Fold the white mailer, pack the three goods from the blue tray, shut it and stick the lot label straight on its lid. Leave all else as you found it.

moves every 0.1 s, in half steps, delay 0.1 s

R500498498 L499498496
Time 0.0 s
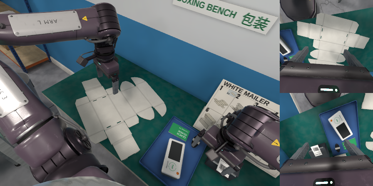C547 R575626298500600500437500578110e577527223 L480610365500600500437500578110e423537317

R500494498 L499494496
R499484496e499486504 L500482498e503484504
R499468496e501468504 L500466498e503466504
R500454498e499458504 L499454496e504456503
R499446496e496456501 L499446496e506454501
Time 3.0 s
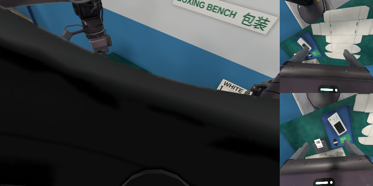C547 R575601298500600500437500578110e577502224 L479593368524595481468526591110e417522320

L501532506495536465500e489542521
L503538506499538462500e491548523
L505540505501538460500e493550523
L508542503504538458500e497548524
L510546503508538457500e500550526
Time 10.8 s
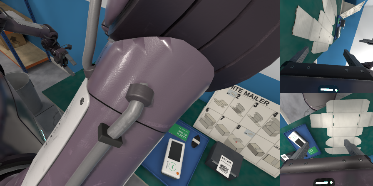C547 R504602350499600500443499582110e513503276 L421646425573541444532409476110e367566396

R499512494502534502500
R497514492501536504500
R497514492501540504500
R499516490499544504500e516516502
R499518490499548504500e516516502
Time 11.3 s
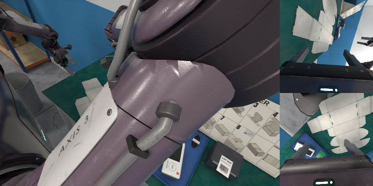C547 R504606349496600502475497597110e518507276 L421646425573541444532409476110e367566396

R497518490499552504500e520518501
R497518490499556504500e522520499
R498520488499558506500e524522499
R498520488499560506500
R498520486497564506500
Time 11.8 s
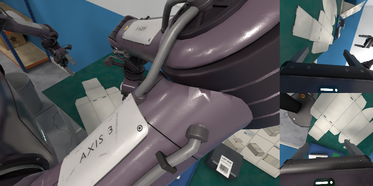C547 R503612347493600503526498597110e523511274 L421646425573541444532409476110e367566396

R498520486497566506500
R498522486497568508500e523526495
R498522486497570508500
R498522484495572507500
R498522484495572507500
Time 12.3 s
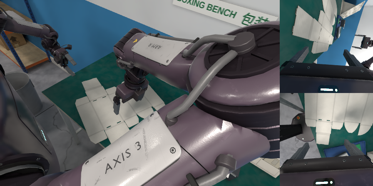C547 R503618344490599506579504562110e531519272 L421646425573541444532409476110e368566396

R500522482495574507500
R500522482495574507500
R500522482495576507500
R498520482493576507500e517528490
R501520480493576509500e515526490
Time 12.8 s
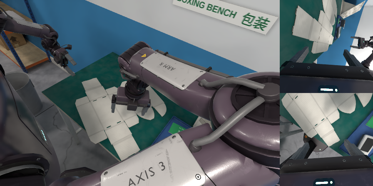C547 R503624340488599509599513495110e538528268 L421646425573541444533409476110e368566396

R501520480493574509500
R503520480493574509500
R503522480493574509500
R503520480493574507500
R501518480493572507500
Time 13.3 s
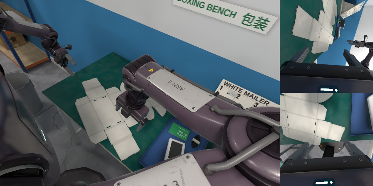C547 R504630335486598511570517430110e543536264 L421646425573541444533409476110e368566396

R501518480493570507500
R503518478493568507500
R505516478493566507500
R505516480493564507500
R503514480495560507500
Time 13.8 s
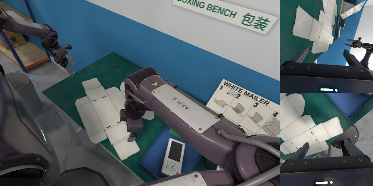C547 R504636330488598513510514401110e546544259 L421646425573541444532409476110e368566396

R503514480495558507500
R505512480495556507500
R503512480495550505500
R502512482495548505500
R502510484495544505500
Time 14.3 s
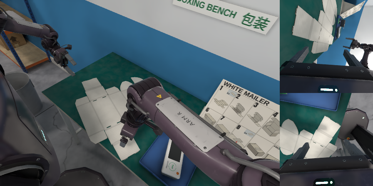C547 R506640326489598514456508410110e548550254 L421646425573541444532409476110e368566396

R504508484496540503500e503522490
R504508484496536503500
R502508486497532504500
R504506488498528502500
R501504490498524502500
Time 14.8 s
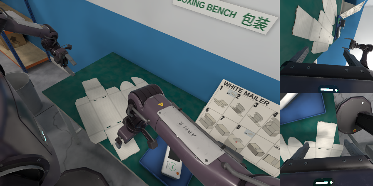C547 R506642322490598514426502433110e549555250 L421646425573541444533409476110e368566396

R501504492500520502500
R501502492500516502500
R501502492500510502500
R501500494500506502500
hold
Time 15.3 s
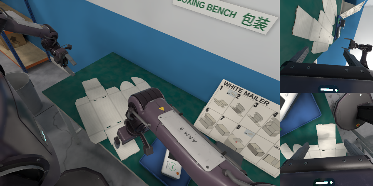C547 R507644320491598515415500447110e549556248 L421646425573541444533409476110e368566396

hold
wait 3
R499498496
hold
hold
R503546496
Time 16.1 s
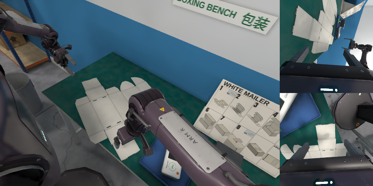C547 R507643320491598515415500448110e549556248 L421646425573541444533409476110e368566396

R503594496
R500608500
R497602504500502498500
R496588499e493544523
R498574498e494534517
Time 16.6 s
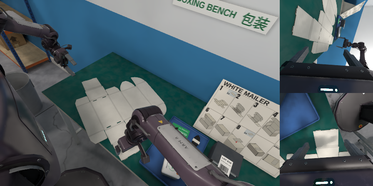C547 R507665321491599514415500448110e549568252 L422646425573541445533409476110e368566396

R500554498e494526511
R500536498e495522507
R500518498e497512504
Re499502504
R501502496
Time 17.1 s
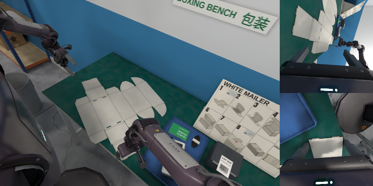C547 R507678321491599514414500448110e547574254 L421646425573541444533409476110e368566396

hold
R501502496500500500494
hold
hold
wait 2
R499502496500500500494
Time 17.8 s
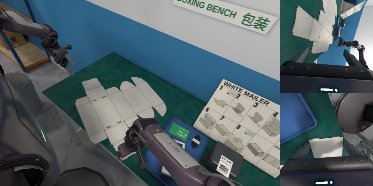C547 R507678321491599514414500448104e547574255 L421646425573541444533409476110e368566396

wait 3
R499502496500500500494
hold
hold
R506494499505494495500 L511502495501506494460
R514484502508488489500 L523508493500512486460
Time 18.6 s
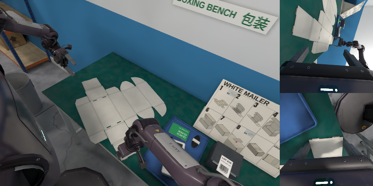C547 R507678321491599515415500448102e547574254 L422646425573540444532408475110e368566396

R517478506510486485500 L527510492500512484460
R515478508510486485500 L525508491500512484500
R511480508510484485500 L523506491500512484460
R511480510512484485500 L525506491500512484467
R509482509512486487500 L525506493500510482500
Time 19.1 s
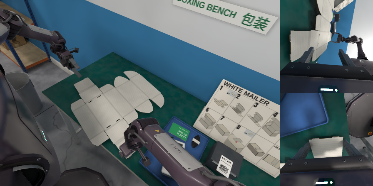C547 R511673323502597523424516437102e548571253 L429649424570529435514405473071e377571399

R509482511512486487500 L525506495500510482500
R504484513512486487500 L525508495500510484500
R502486514512486487500 L527510494500510482500e537544495
R498488516512488487500 L527510494500510482500e533544492
R496488518513488490500 L525510493500510482500e536548489
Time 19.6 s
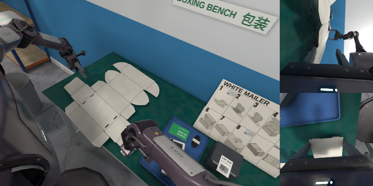C547 R513669328509594534435531430102e549569251 L436652423567517428495404472060e387580400

R493488519513486490500 L525508495500508482500e543554484
R494488517513486490500 L523506493498508484500e541556479
R496492512 L513504494
R500496502 L503500494
L501496496500500498500
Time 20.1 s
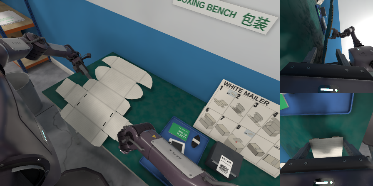C547 R511667332512589543445542428102e549569250 L441655423564508423481405474060e396592396

hold
hold
hold
hold
L499494494
hold
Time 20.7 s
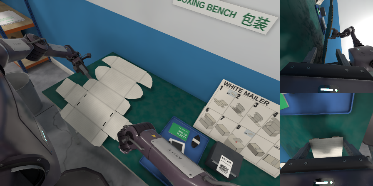C547 R511667332512590543445542428102e549569250 L441655423564508423480405474060e396593396

hold
hold
L518500472500498502500
L535504448498498502500
L539504439
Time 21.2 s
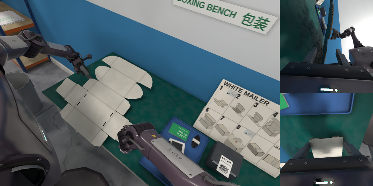C547 R511667332512590543445542428102e549569250 L444655419564508424481405475060e393590397

L540502441
L542502445
L539502449
L523500467
L506498487
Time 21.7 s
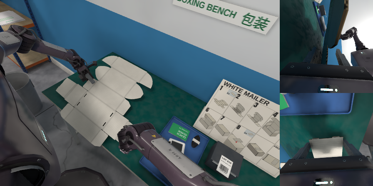C547 R511667332512590543445542428102e549569250 L455656405564507424481405475060e386586398

hold
L500498498
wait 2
L500500498
L500500500
hold
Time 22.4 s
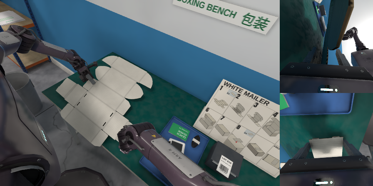C547 R511666332512590543445542428102e549569250 L455656405564507424481405475060e386586398

hold
hold
L499498496500500502493
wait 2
L500498498502500498504
hold
